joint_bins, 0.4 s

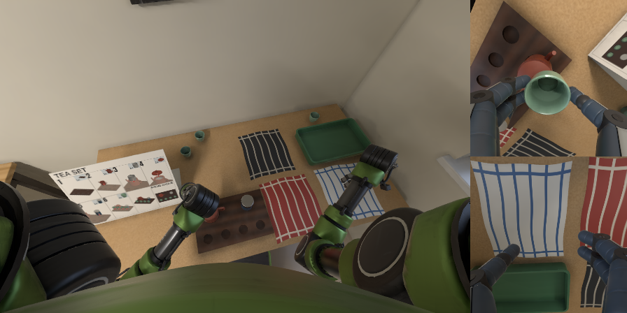R joints 35 0 119 -23 -86 -148, 392 -491 943, 0 0 -100, -31 95 0, 77, tips 0 -48 145, 12 47 147, -12 47 147. L joints -39 -27 139 -43 -106 -107, 280 152 932, 1 1 -100, 66 75 1, 46, tips 0 31 145, 12 -31 147, -12 -32 147. Torso joints 667. Base. Camera 97 1 1655, 48 1 -87, 2 -100 0

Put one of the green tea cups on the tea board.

128 128 128 128 128 128 157 128 128 128 128 128 128 128 128 128 50 101 125 132 127 175 63 128 128 128 128 128 128 128 128 128 128 128 128 128
